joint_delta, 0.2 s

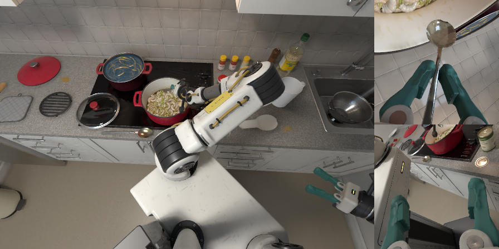R joints 44 23 17 129 -132 -85 -133, 321 -141 1252, -11 94 -32, 95 0 -32, 72. L joints -16 61 -47 130 49 -24 -15, 308 503 1102, 8 86 -51, -67 42 61, 5. Torso joints 884. Camera -14 47 1766, 31 35 -89, 74 -67 0

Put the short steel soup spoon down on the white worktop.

R500499500500500499501500 L433569445501425554477495 T499
